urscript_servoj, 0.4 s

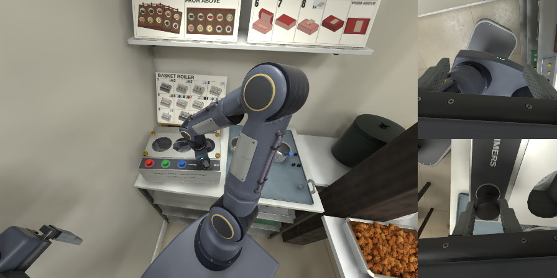R joints 0 8 -12 125 -37 54 -41, 301 -332 183, -13 -17 -98, 81 -59 0, 35. L joints -42 -12 -4 113 -16 91 60, 251 157 383, 0 0 -100, 34 -94 0, 110. Torso joints 594. Base. Head -47 48. Camera 25 -58 767, 46 -49 -74, -73 -68 0
servoj([0.0044, 0.1365, -0.2103, 2.1887, -0.6395, 0.9467, -0.7132]) # right
rq_move(175) # right
servoj([-0.7307, -0.2029, -0.0639, 1.9783, -0.2866, 1.5847, 1.0416]) # left
rq_move(0) # left
set_torso([0.594])
set_base([0.000, 0.000, 0.0000])
set_head([-0.8194, 0.8394])

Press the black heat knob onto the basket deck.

servoj([0.0139, 0.1584, -0.2175, 2.2006, -0.6516, 0.9060, -0.7044]) # right
rq_move(254) # right
set_base([0.000, 0.000, 0.0003])
